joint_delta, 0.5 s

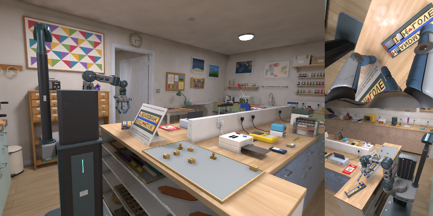R joints 45 48 -3 110 0 73 15, 159 -424 179, 0 0 -100, -32 -95 0, 25, tips 0 -22 157, 124 0 138, 0 22 157, -124 0 138. Torso joints 576. Base. Camera -1247 186 417, 79 -60 -13, -60 -80 3

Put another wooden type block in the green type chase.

R500500500500500500500499t500500500i500500500m500500500r500500500 B470500500
